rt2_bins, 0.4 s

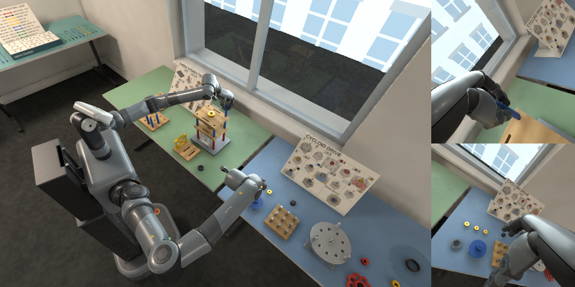R 539 -360 304, 0 0 -100, 100 0 0, 96, tips 17 -13 122, 29 106 123, 6 107 125, -18 107 121. L 737 124 328, 2 0 -100, -97 23 -2, 7, tips 17 -34 123, 24 -56 125, 6 -58 125, -14 -43 56. Base. Camera 140 -670 1207, 35 52 -78, 85 -52 3

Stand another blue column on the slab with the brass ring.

0 128 128 128 128 128 128 0 128 128 128 128 128 128 128 128 128 128 128 128 128 127 120 128 128 128 255 128 128 128 128 128 128 128 128 128 128 128 128 128 128 128
